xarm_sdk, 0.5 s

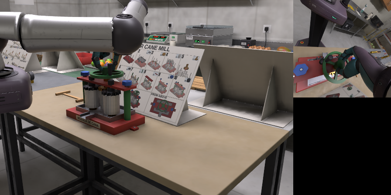R 453 127 201, -3 -2 -100, -92 39 2, 27, tips 16 25 124, 24 67 125, 6 67 126, -10 43 56, -22 41 51. Base. Camera 3 -839 391, 52 81 -28, 84 -54 1
arm.set_servo_cartesian([453.0, 127.2, 201.4, 179.1, -1.6, -112.7])
arm.set_gripper_position(238)
arm.move_thumb(15.7, 25.5, 124.3)
arm.move_index(24.2, 67.3, 125.4)
arm.move_middle(6.4, 67.5, 125.5)
arm.move_ring(-9.9, 42.8, 55.8)
arm.move_little(-21.7, 41.4, 50.6)
base.move(0.0, 0.0, 0.0)

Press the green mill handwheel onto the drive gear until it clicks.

arm.set_servo_cartesian([453.4, 127.2, 206.7, 179.1, -1.8, -112.7])
arm.set_gripper_position(108)
arm.move_thumb(18.3, 53.8, 114.3)
arm.move_index(21.9, 53.2, 120.9)
arm.move_middle(5.8, 53.0, 120.4)
arm.move_ring(-10.4, 42.3, 56.2)
arm.move_little(-21.1, 40.6, 51.3)
base.move(-0.1, -0.1, 0.0)
